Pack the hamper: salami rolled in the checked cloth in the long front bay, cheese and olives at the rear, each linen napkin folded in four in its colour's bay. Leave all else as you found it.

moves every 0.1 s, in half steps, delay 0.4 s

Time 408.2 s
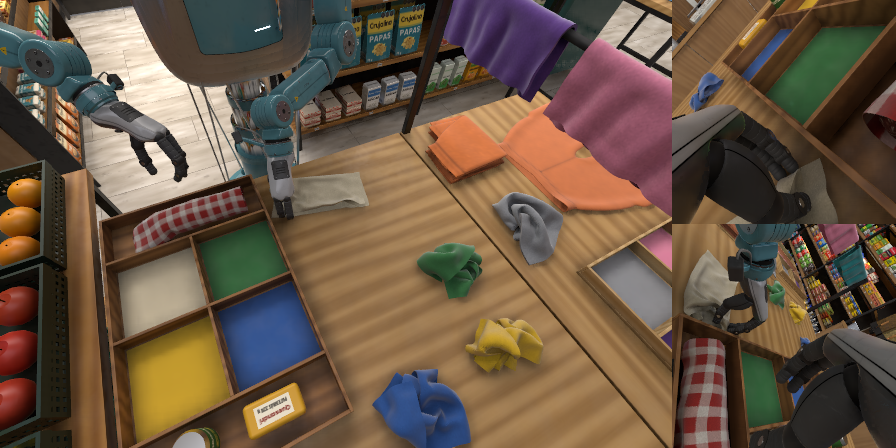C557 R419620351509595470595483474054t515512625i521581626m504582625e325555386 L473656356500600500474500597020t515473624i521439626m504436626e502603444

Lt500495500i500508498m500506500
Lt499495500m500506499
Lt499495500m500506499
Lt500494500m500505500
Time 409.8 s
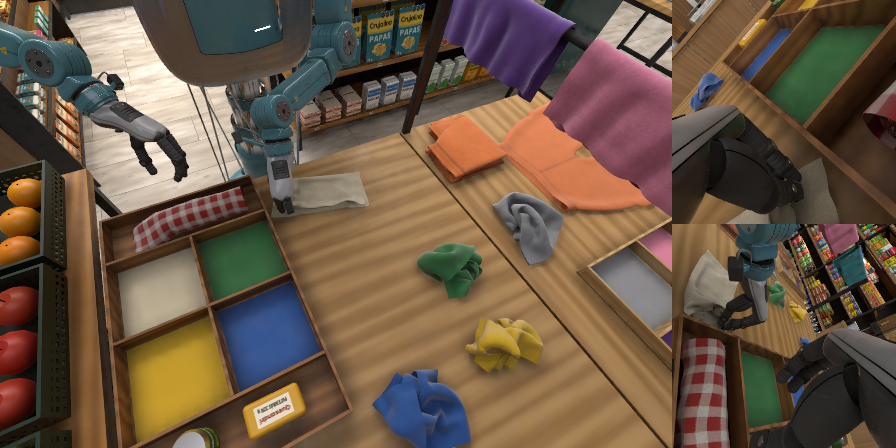C557 R419620351509595470595483474054t515512625i521581626m504582625e325555386 L473656356500600500474500597000t513462625i519449625m503452625e502603444

L502492499
L504480500
L508468503499500498500
L511462503499502498500
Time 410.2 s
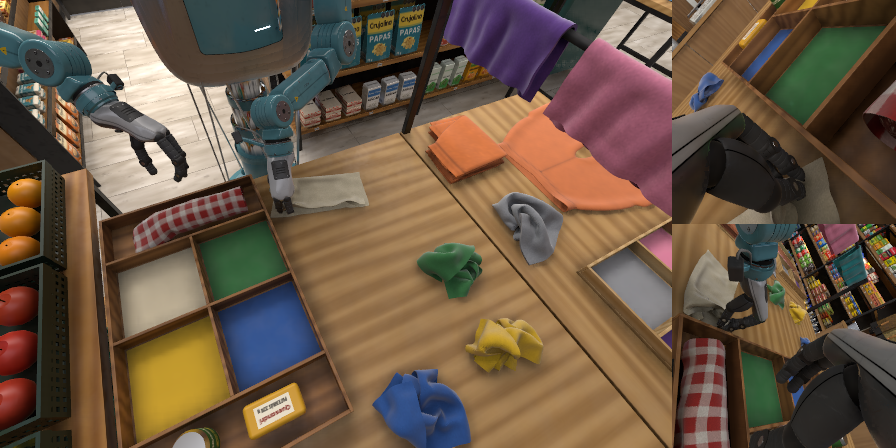C557 R419620351509595470595483474054t515512625i521581626m504582625e325555386 L473656356500600500474500597000t516462625i523450625m504453624e502603444

L513460502497508499500
L513458504495512498500
L514458506495512498500
L514460506493512499500
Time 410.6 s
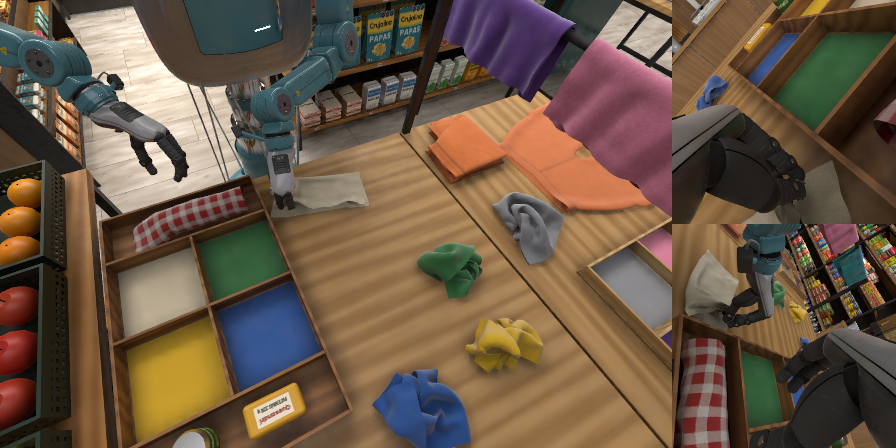C557 R419620351509595470595483474054t515512625i521581626m504582625e325555386 L475651356500600500474501597000t516462625i523450625m504453624e504603444

L514460506493512499500
L517460507496512500500
L519460506496512500500
L519460506493512499500
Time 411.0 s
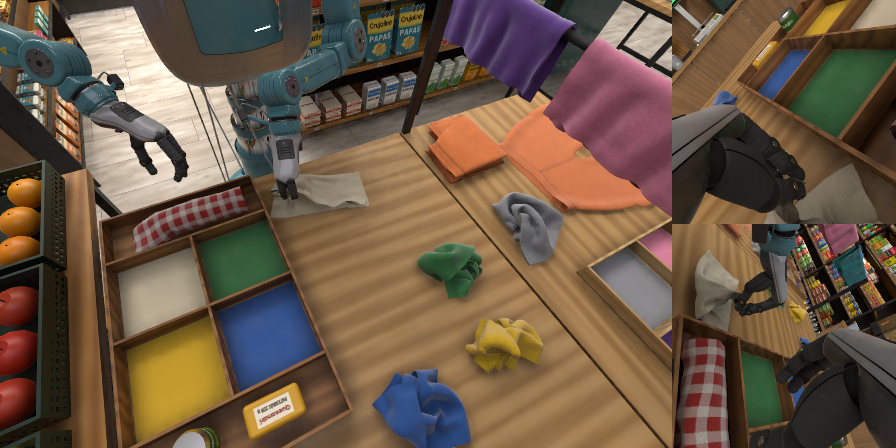C557 R419620351509595470595483474054t515512625i521581626m504582625e325555386 L478640357501600495484505598000t516462625i523450625m504453624e510602446

L519462506493512499500
L520464508495512498500e537488506
L517470507496510500500
L512478505497506499500
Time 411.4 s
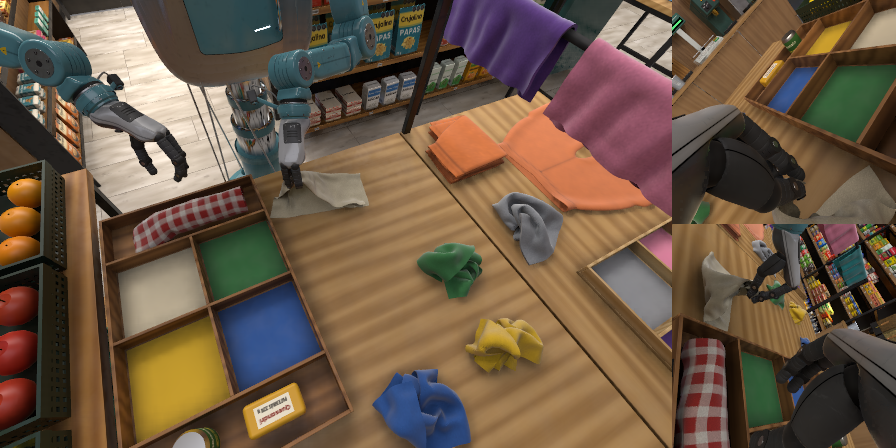C557 R419620351509595470595483474054t515512625i521581626m504582625e325555386 L482632358501599490492510599000t516462625i523450625m504453624e517601448

L505488502
L502496499500502500500
hold
hold
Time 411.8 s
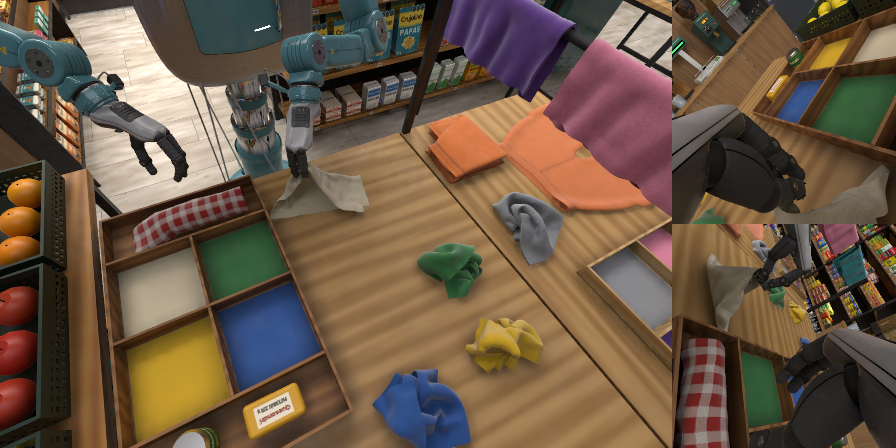C557 R419619351509595470595483474054t515512625i521581626m504582625e325555386 L485625359501599486500514599000t516462625i523450625m504453624e523599450

hold
hold
hold
L501500502
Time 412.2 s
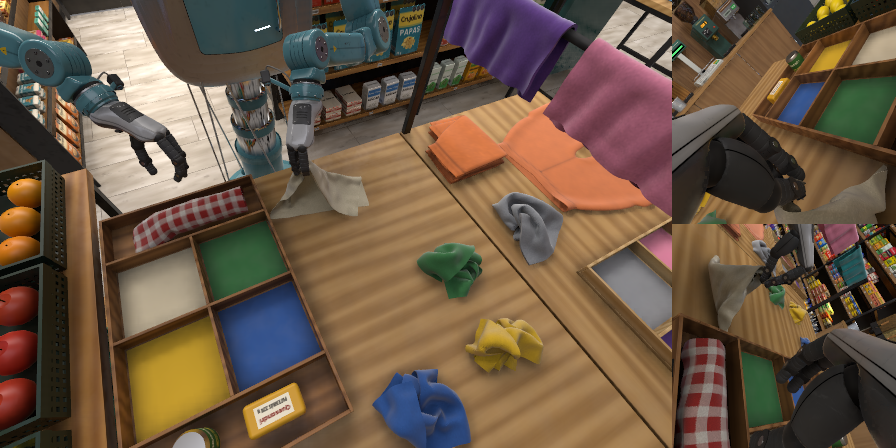C557 R419620351509595470595483474054t515512625i521581626m504582625e325555386 L486625359501599486501514599000t516462625i523450625m504453624e524599450

L504500503 B500499500
L508500503 B500496500
L511500503 B500494500
L513500507 B500492500
L516500510 B501490500
L522500511 B501489500
L523500510 B500488500
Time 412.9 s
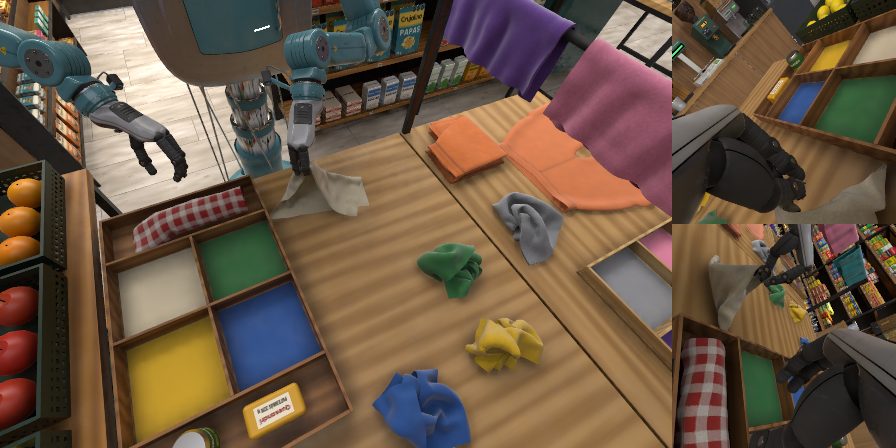C557 R419619351509595470595483474054t515512625i521581626m504582625e324555386 L486625359501599486500514599000t516462625i523450625m504453624e524599450

L524500512 B500486500
L525500514 B500485500
L527500513 B501485500
L528500515 B501485500
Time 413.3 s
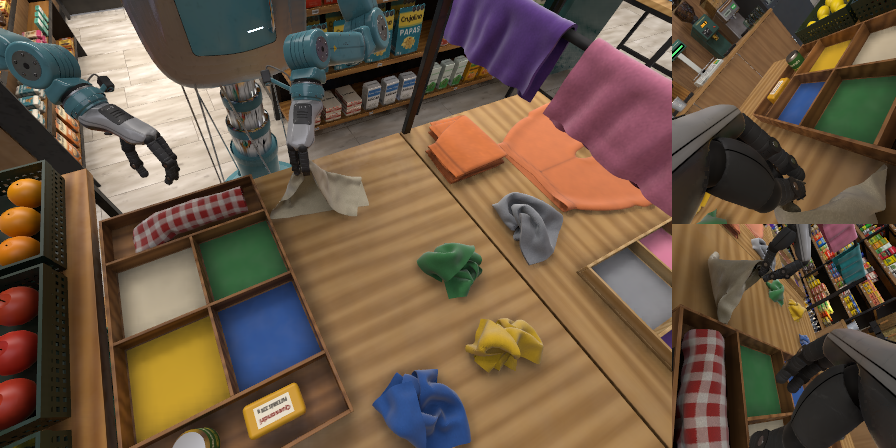C557 R414620348509595470595483474054t515512625i521581626m504582625e319555383 L486625359501599486501514599000t516462625i523450625m504453624e522599451

L530502514 B500485500
L525500514 B500486500
R500500500 L524500512 B501487500
L525500509 B501487500
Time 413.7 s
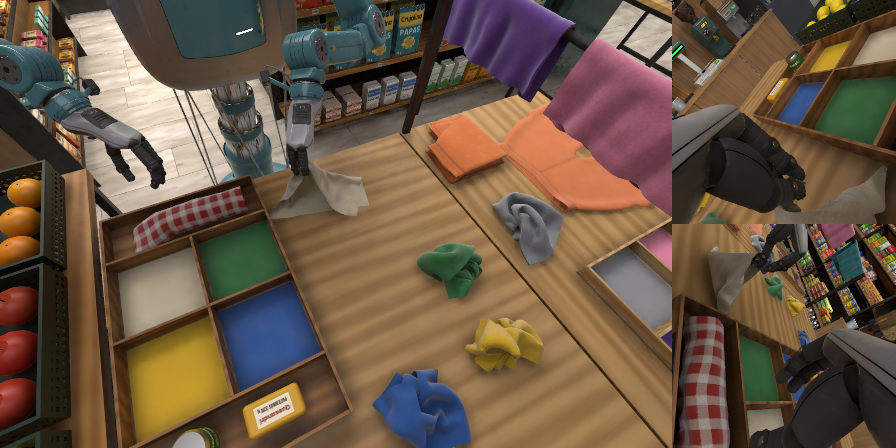C557 R408620346509595470595483474054t515512625i521581626m504582625e313555380 L485625359501599486501514599000t516462625i523450625m504453624e520598452

L523500509 B500488500
L516500510 B500490500
L514500509 B500492500
L513500507 B500494501
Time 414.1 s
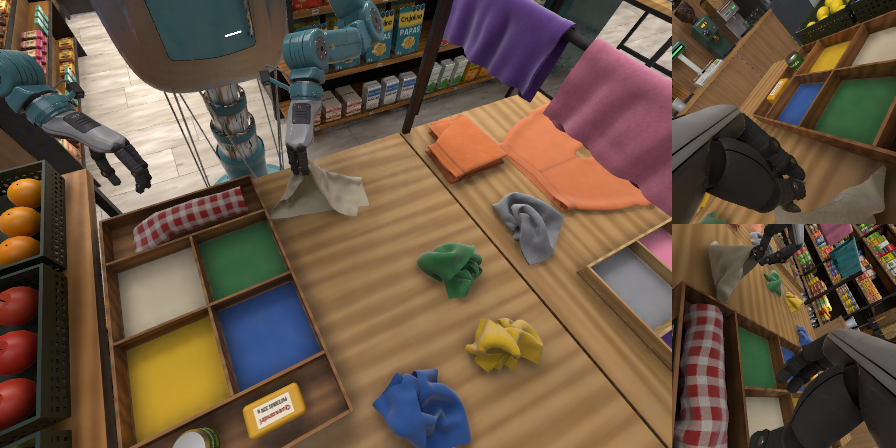C557 R403619343509595470595483474054t515512625i521581626m504582625e309555378 L485625359501599486501514599000t516462625i523450625m504453624e519597453

L509500504
B500499500
hold
hold
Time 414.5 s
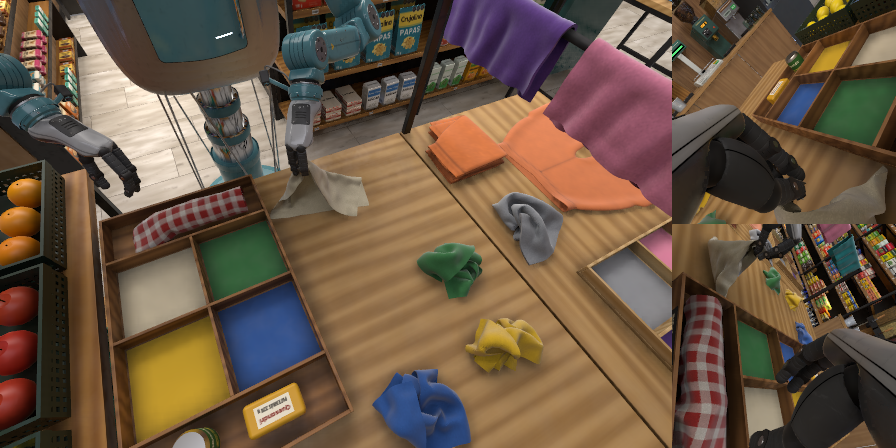C557 R399620341509595470595483474054t515512625i521581626m504582625e305555376 L485625359501599486501514599000t516462625i523450625m504453624e517596454

hold
Le478516505
Le449534511
Le430542512
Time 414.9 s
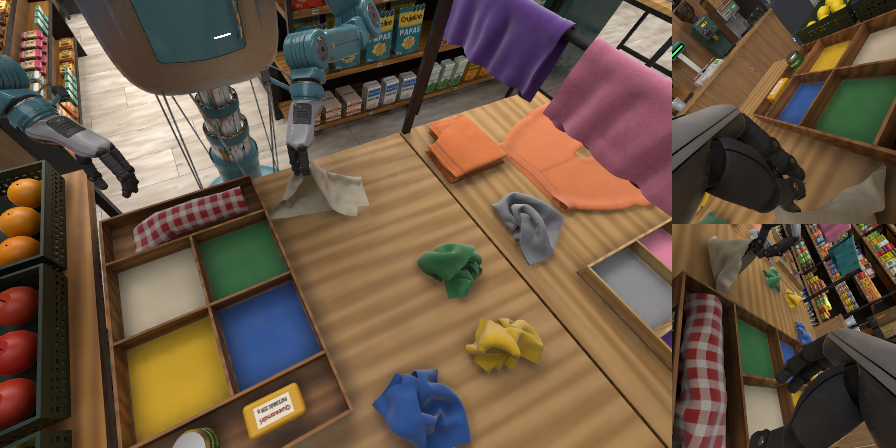C557 R399620341509595470595483474054t515512625i521581626m504582625e304555376 L486625359501599486500514599000t516462625i523450625m504453624e517595454

Le421542509
L500500500e417536505
Le412530501
Le410524497
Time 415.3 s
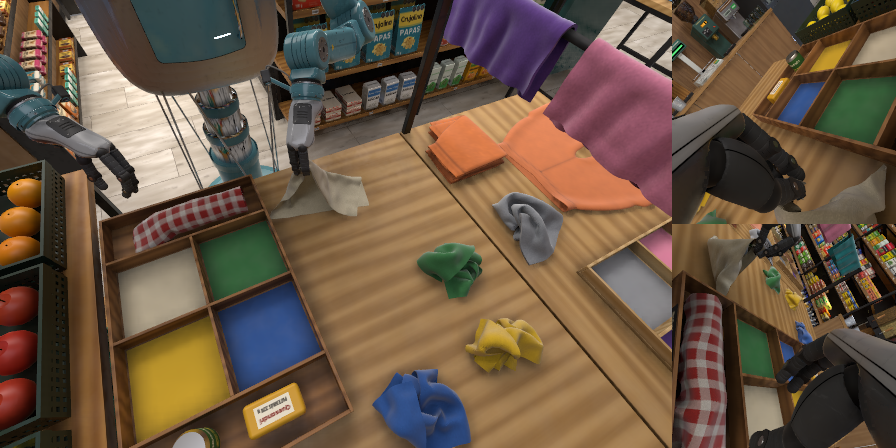C557 R399620341509595470595483474054t515512625i521581626m504582625e304555376 L486625359500599486500514599000t516462625i523450625m504453624e512599455

Le408518492
Le410512488
Le442504492
L500500500
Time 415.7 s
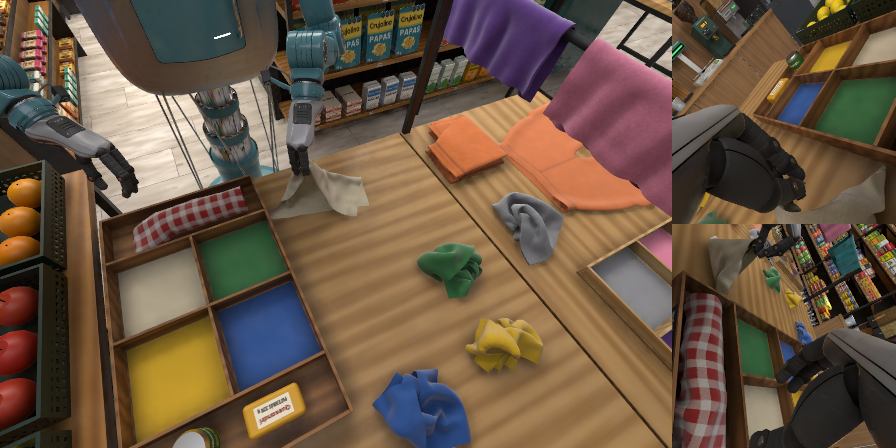C557 R399619341509595470595483474054t515512625i521581626m504582625e304555376 L485624359500599486501514599000t516462625i523450625m504453624e495607456

hold
hold
hold
R509500504500498500500 L504492500498504501500
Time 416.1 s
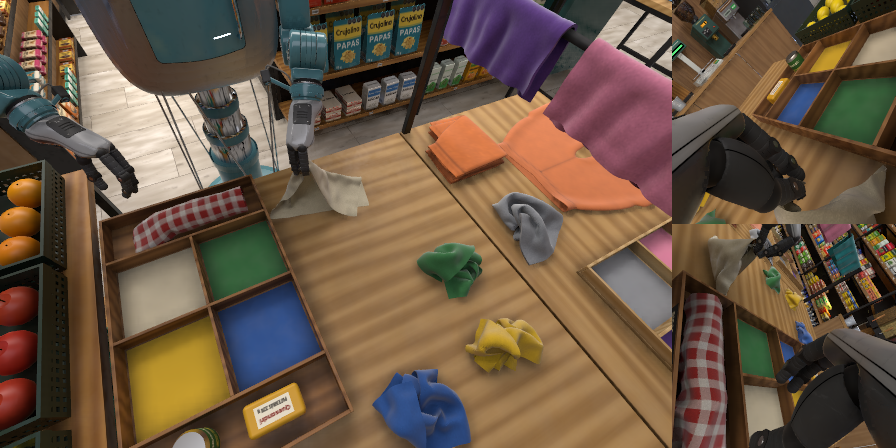C557 R398619341509595470595483474054t515512625i521581626m504582625e304555376 L485625359500599486501514599000t516462625i523450625m504453624e478609454

R521500509498498501500 L509482500497508499500e534498500
R533500516496496502500 L514472502496512500500e556496500
R541500522496494502500 L517464502495516503500e570490500
R544500524496494502500 L519462501495518503500e572486499
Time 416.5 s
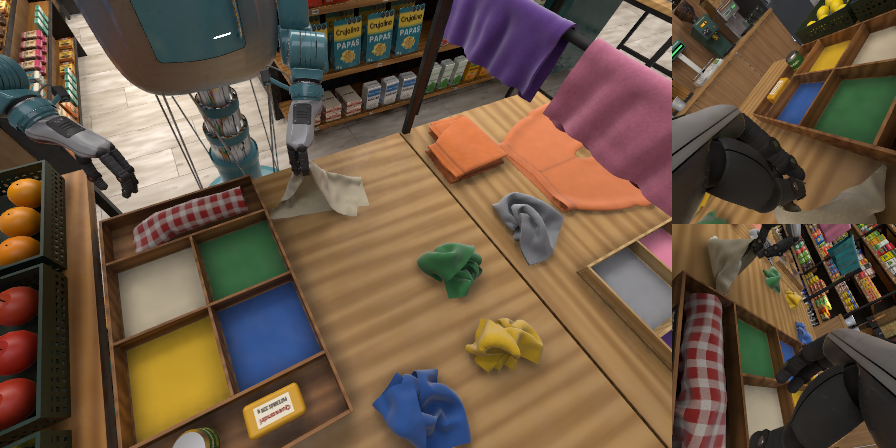C557 R399620341509595470595483474054t515512625i521581626m504582625e304555376 L485625359500599486501514599000t516462625i523450625m504453624e478609455

R546500523496494502500 L521462501494516501500e559484496
R546500523497492504500 L521462501494516501500
R543500523497492504500 L520462499495518503500
R545500522496494502500 L520462499495518503500
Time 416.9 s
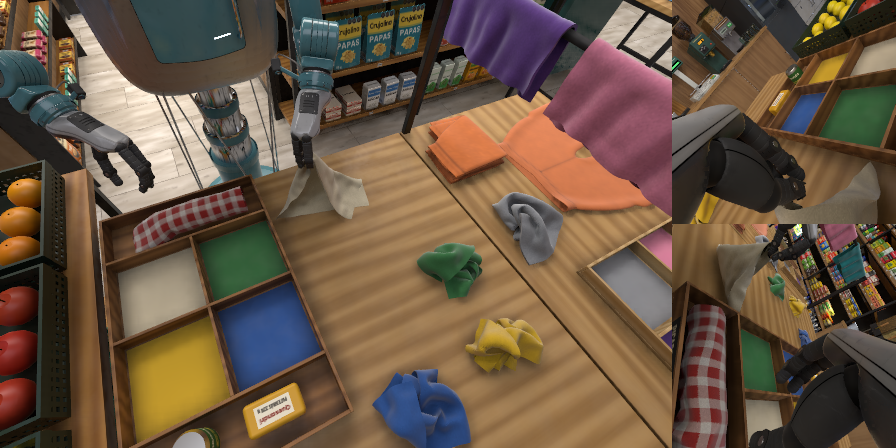C557 R407620345509594468596483478054t515512625i521581626m504582625e309564374 L489617360498598482512518598000t516462625i523450625m504453624e492607455

R546500523496494502500 L521462501494516501500
R546500523495494503500 L521462501494516501500
R545500522495494503500 L520462499495518503500
R545502522495494503500 L521462498495520503500
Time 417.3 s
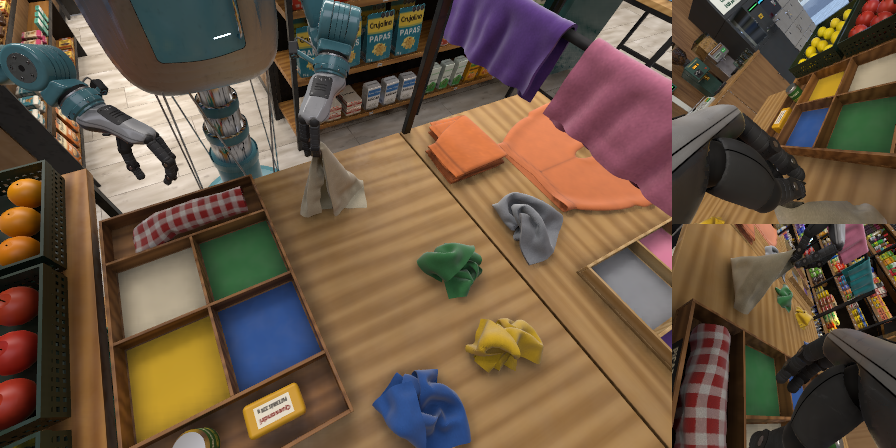C557 R417620350509594466597485483054t515512625i521581626m504582625e317573372 L493609359494598479524522595000t516462625i523450626m504453624e501604453

R545502522495494503500 L521462498493520504500
R545502522495494503500 L521462498494520505500
R545502522494494501500 L521464498494520505500
R543504523494494501500 L523464497493522504500
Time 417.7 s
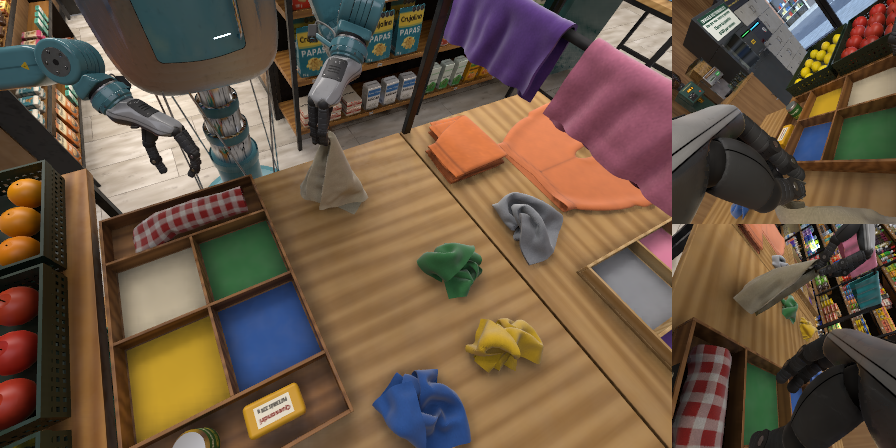C557 R427620355508593463598487488054t515512625i521581626m504582625e327582370 L497601359490596475536527589000t516462625i523450626m504453624e508600450

R544504524493494504500 L522464495493522504500
R545506522493494504500 L522462495494520505500e519478472
R547506521493494504500 L522462495496520505500e517476471
R545506522495494503500 L521464493495520503500
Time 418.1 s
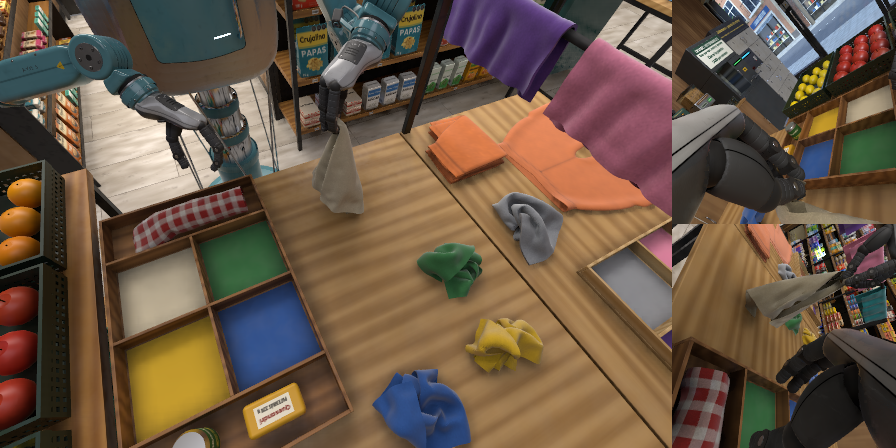C557 R436620359509591460599488493054t515512625i521581626m504582625e337588370 L502592359483595472548532581000t516462625i523450626m504453624e514596447

R542504521494494501500 L521464493493520504500
R536504517495494503500 L518472495495516503500
R526504511496496502500 L512480498496512502500
R513502507 L506490499
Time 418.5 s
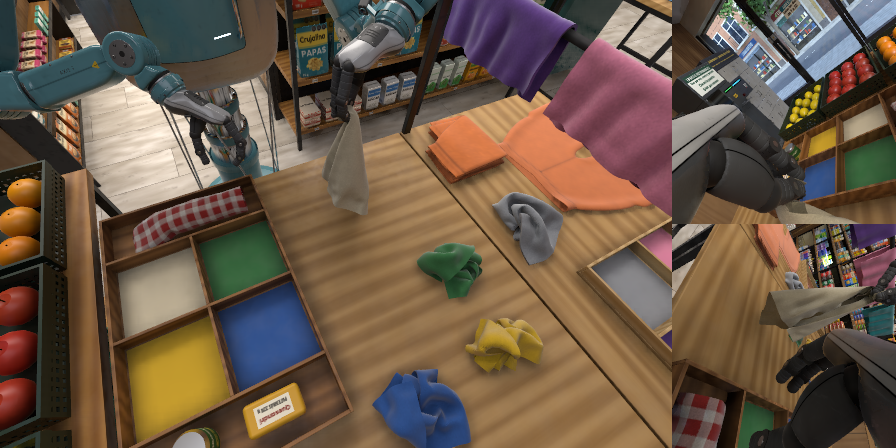C557 R446622364508589456600490498054t515512625i521581626m504582625e349593371 L506584357476593471559537571000t516462625i523450626m504453624e518590441

L502496499
hold
hold
hold
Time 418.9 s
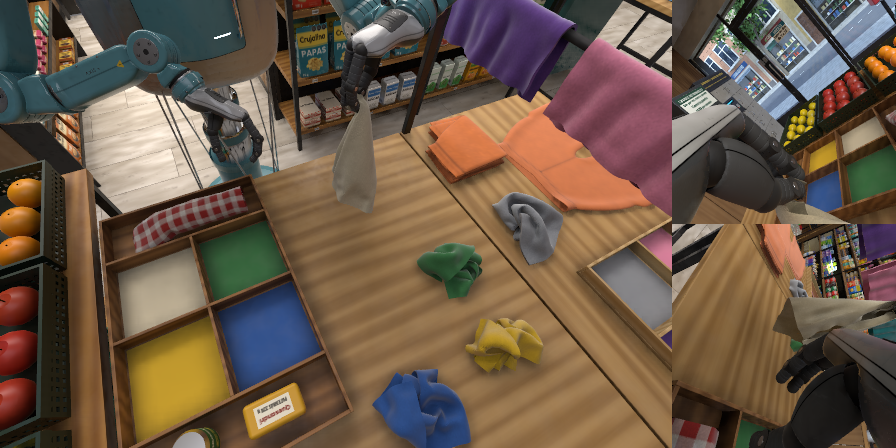C557 R452622366508588453600492501054t515512625i521581626m504582625e355595372 L509580357471591471565541564000t516462625i523450626m504453624e521587438

hold
hold
hold
hold
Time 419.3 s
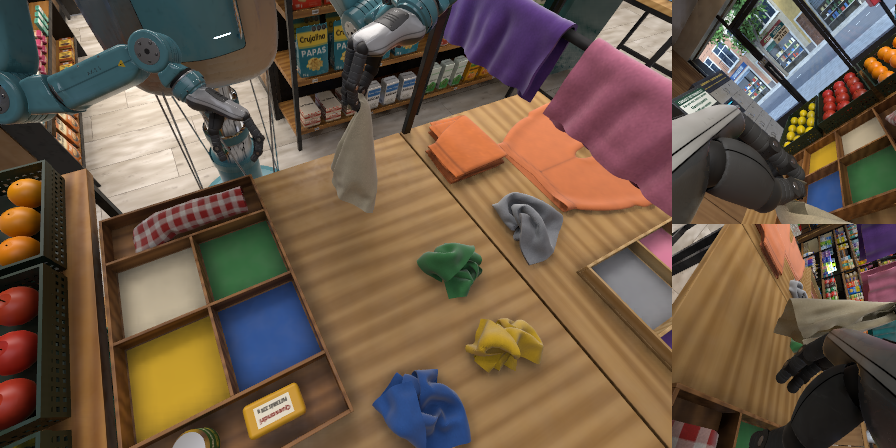C557 R452622366508588453600491501054t515512625i521581626m504582625e355595372 L509580357472591471565541565000t516462625i523450626m504453624e521586438

hold
hold
hold
hold
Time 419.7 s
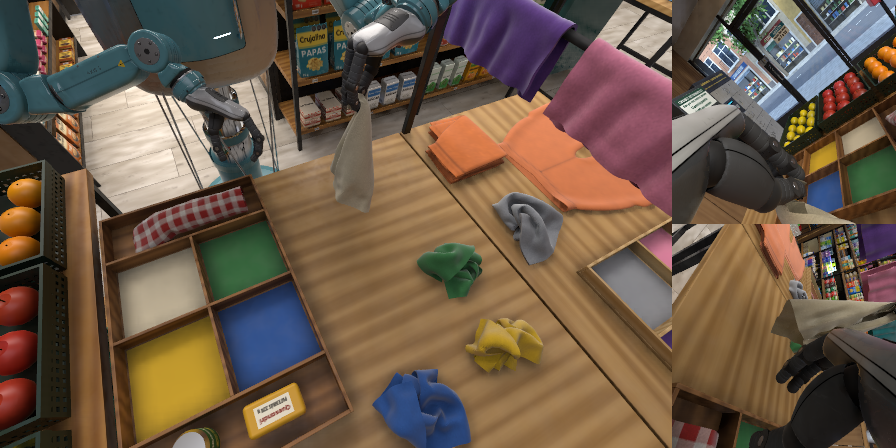C557 R452622366508588453600491501054t515512625i521581626m504582625e355595372 L509580357472591471565541565000t516462625i523450626m504453624e521586438

hold
hold
hold
hold
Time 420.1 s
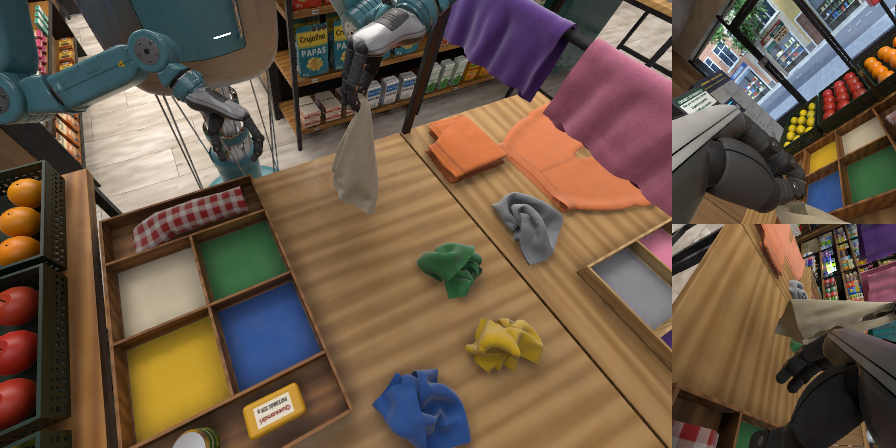C557 R452622366508588453600491501054t515512625i521581626m504582625e355595372 L509580357472591471565541565000t516462625i523450626m504453624e521586438

hold
hold
hold
hold
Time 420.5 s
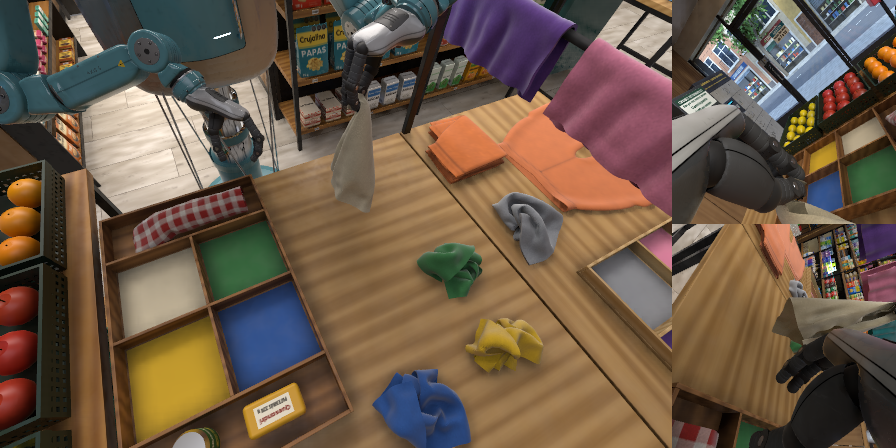C557 R452622366508588453600491501054t515512625i521581626m504582625e355595372 L509580357472591471565541565000t516462625i523450626m504453624e521586438

hold
hold
hold
hold
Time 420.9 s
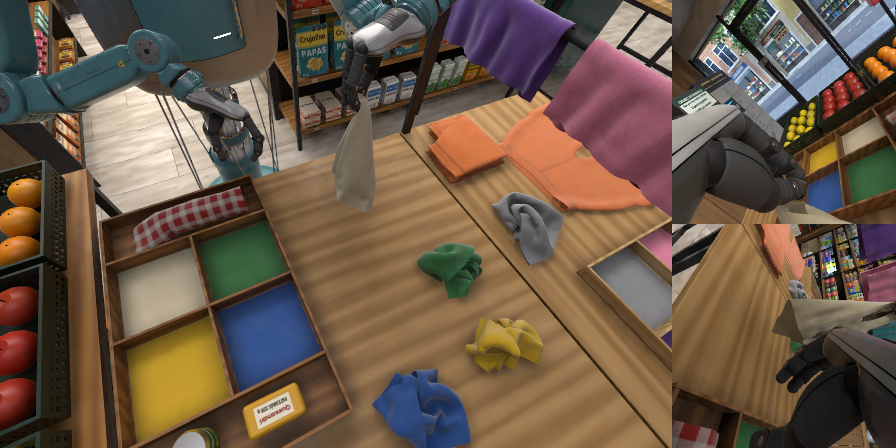C557 R452622366508588453600491501054t515512625i521581626m504582625e355595372 L509580357472591471565541565000t516462625i523450626m504453624e521586438

hold
hold
hold
hold
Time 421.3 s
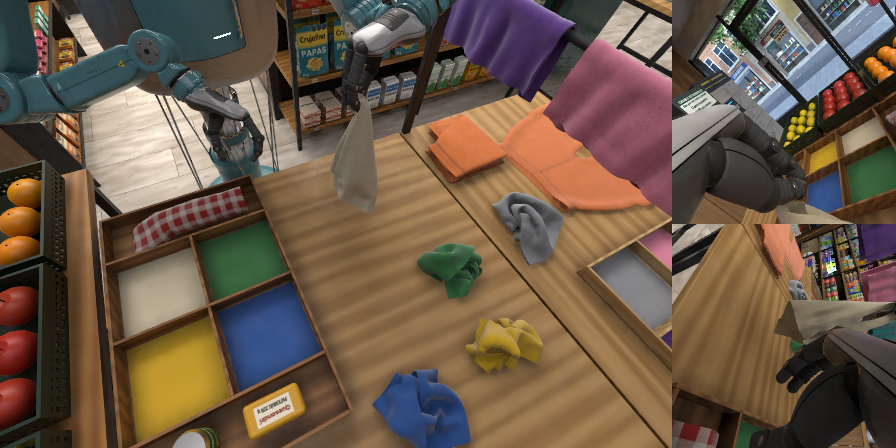C557 R452622366508588453600491501054t515512625i521581626m504582625e355595372 L509580357472591471565541565000t516462625i523450626m504453624e521586438

hold
hold
hold
hold
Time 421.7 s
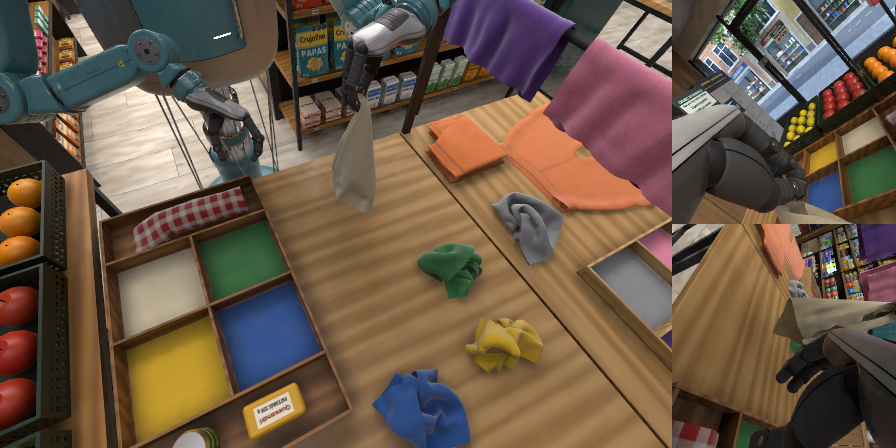C557 R452622366508588453600491501054t515512625i521581626m504582625e355595372 L509580357472591471565541565000t516462625i523450626m504453624e521586438

hold
hold
hold
hold
hold
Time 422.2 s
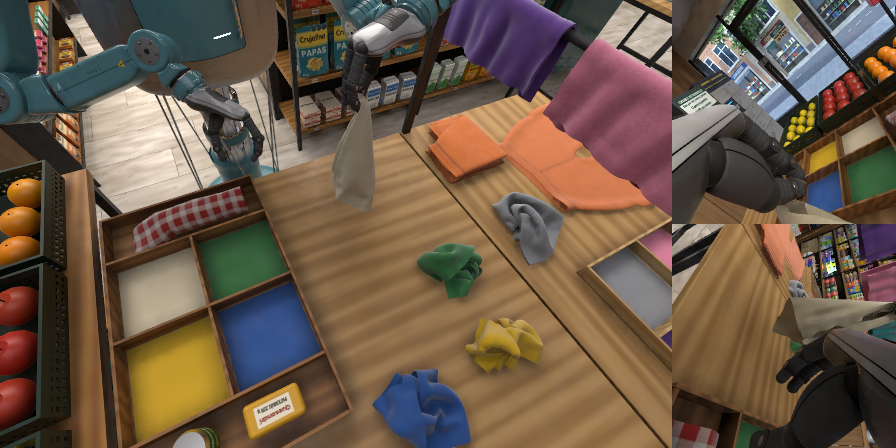C557 R452622366508588453600491501054t515512625i521581626m504582625e355595372 L509580357472591471565541565000t516462625i523450626m504453624e521586438

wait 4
R497502499 L494500505500504500500
R496504500503500501500 L486502512500508500500
R491506500504502500500 L476502519500514500500
R488506502506502499500 L470502525501516502500
R488506502506502499500 L466502527501518502500
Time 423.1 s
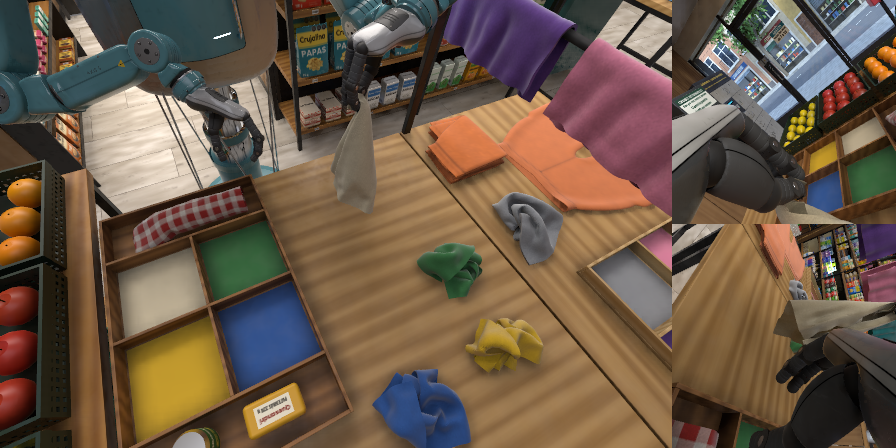C557 R452622366508588453600491501054t515512625i521581626m504582625e355595372 L509580357472591471565541565000t516462625i523450626m504453624e521586438

R487508500506502499500 L466504527500518500500
R485508501507504501500 L466502527500518500500
R486508503507504501500 L467502524500518500500
R487508500504502500500 L468502526500518500500
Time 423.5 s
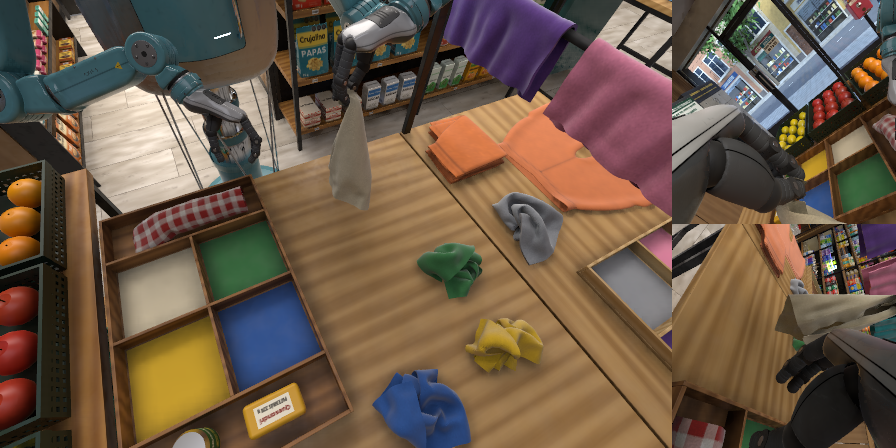C557 R450623367508590456600491500054t515512625i521581626m504582625e352595372 L503580361468591474571541558000t516462625i523450626m504453624e520588439

R487508500504502500500e484494495 L466502527503516501500e502504508
R487508500506502499500 L466502527503516501500e511498512
R487506500506502499500 L470502525500518500500e508498511
R489506501504502500500 L474502520500514500500
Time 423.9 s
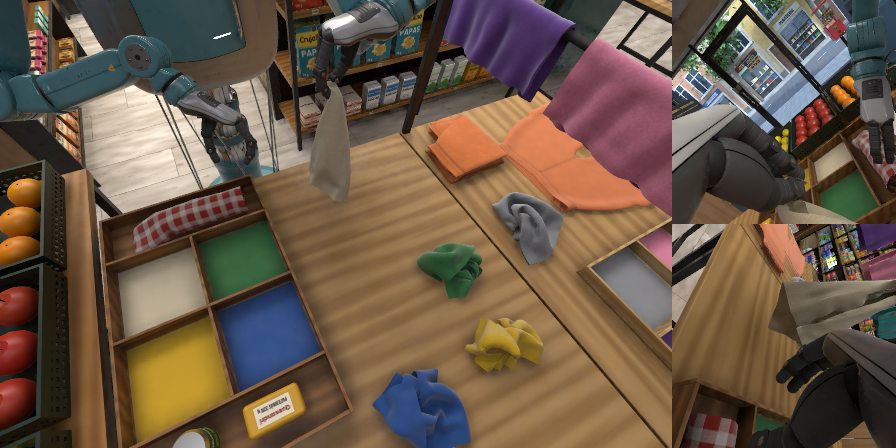C557 R447625367507591460600491497054t515512625i521581626m504582625e350595373 L497580366466591478577541549000t516461625i523450626m504453624e519589440

R494504501504502500500 L481502515501510502500
L490502507501506502500
hold
L500500500
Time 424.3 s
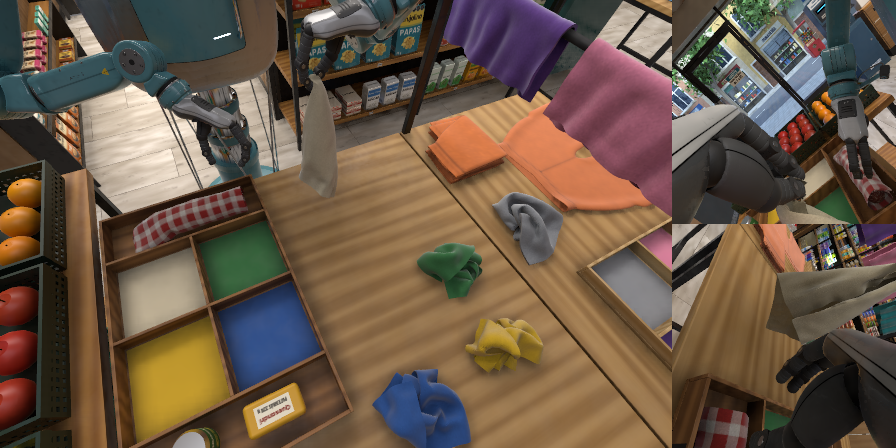C557 R444627367507593464599491496054t515512625i521581626m504582625e346594372 L490581372464592483583540539000t516461625i523450626m504453624e520589442

R498500501
hold
hold
hold
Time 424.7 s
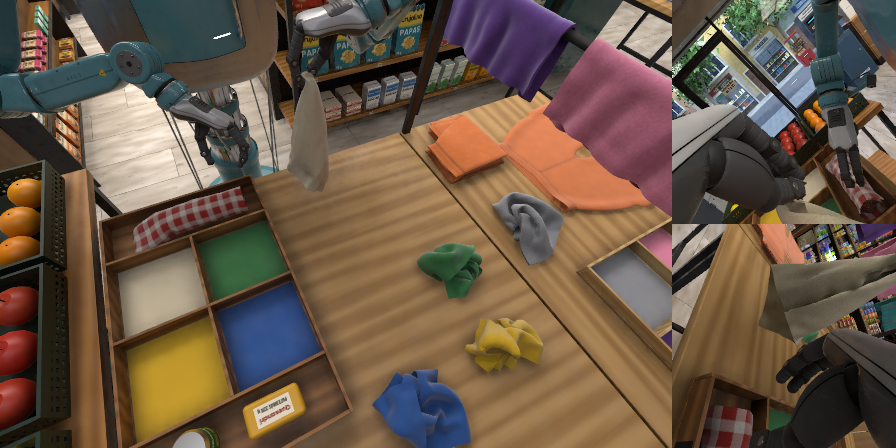C557 R443627367507594466599491495054t515512625i521581626m504582625e345594373 L487581374462591485584541535000t516461625i523450625m504453624e520590442

hold
hold
hold
hold
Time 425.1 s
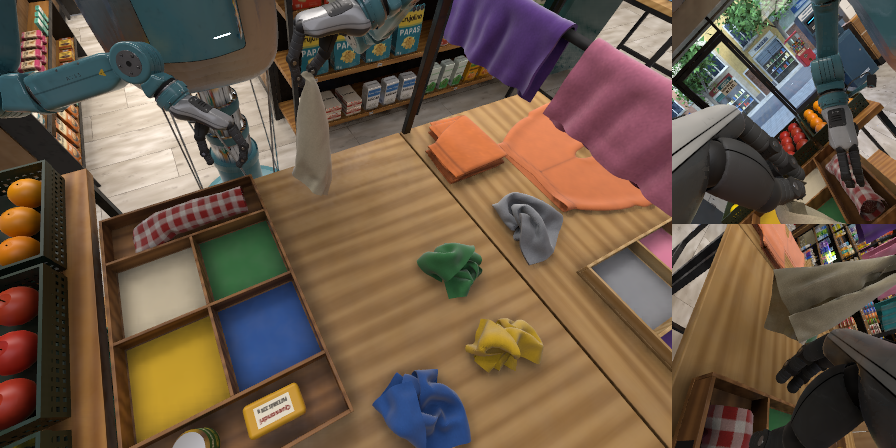C557 R443627368507594466599491495054t515512625i521581626m504582625e345594373 L487581374462591485584541535000t516461625i523450625m504453624e520590442

hold
hold
L497500499500508500500
L496500497500516500500e511484487
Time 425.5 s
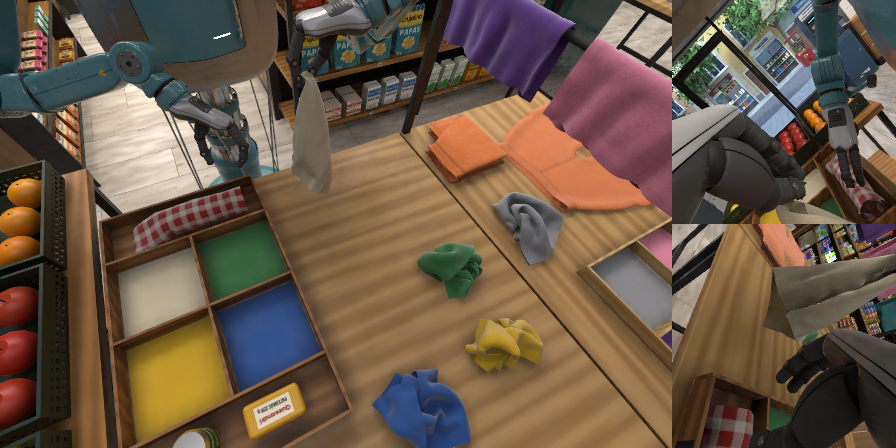C557 R443627368507594466599491495054t515512625i521581626m504582625e345594373 L487581374462591485584541535000t516461625i523450625m504453624e520590442

L496500493500524500500e519474481
L497502490499530498500e523466475
L502504490497528499500e521466475
L503506489500520500500e519470484
